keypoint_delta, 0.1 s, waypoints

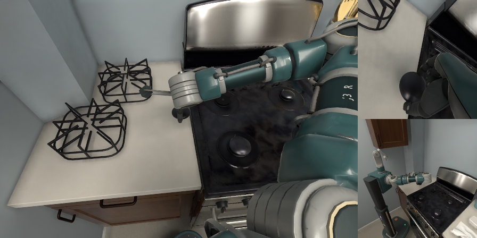R 7 473 402, 0 100 0, 7 1 100, 41, tips 16 9 124, 14 86 125, 6 45 63, -11 43 56, -22 42 51. Base. Head -31 52. Camera 555, 0 79 61, 100 0 0

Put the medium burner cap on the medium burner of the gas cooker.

R568492547500500516500500486t500512499i501488499m500499501r500500500l501500501 B500500500 E502500
